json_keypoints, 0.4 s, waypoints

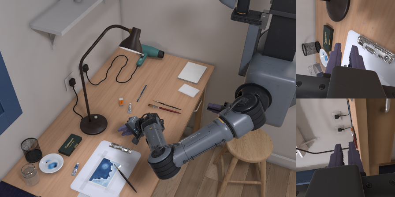R 262 -230 784, 100 0 0, 0 0 -100, 14. L 587 189 868, 78 0 -63, -63 0 -78, 19. Base. Camera 9 1163 2139, 30 -66 -68, -91 -41 -1
{"right": {"points": [142.1, -230.0, 784.0, 262.1, -230.0, 800.5, 262.1, -229.9, 767.0]}, "left": {"points": [494.2, 189.0, 944.2, 574.9, 189.0, 853.3, 599.6, 188.9, 883.6]}, "base": [0.0, 0.0, 0.000]}

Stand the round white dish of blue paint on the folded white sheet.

{"right": {"points": [141.7, -230.2, 784.0, 261.8, -230.2, 800.5, 261.7, -230.1, 766.9]}, "left": {"points": [493.8, 188.9, 944.2, 574.5, 188.8, 853.2, 599.1, 188.7, 883.4]}, "base": [43.3, 89.9, 0.001]}
